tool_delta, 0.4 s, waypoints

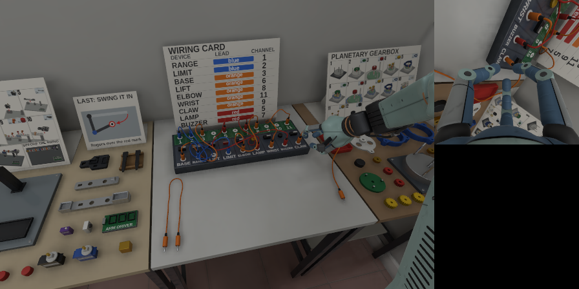R 323 497 512, -26 81 53, -13 -58 81, 26, tips 0 -21 147, 18 11 147, -18 10 147. Base. Camera 598, 0 72 70, 100 0 0

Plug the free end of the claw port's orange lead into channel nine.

R481449479546520509501t500500499i500500500m500500500 B499500500
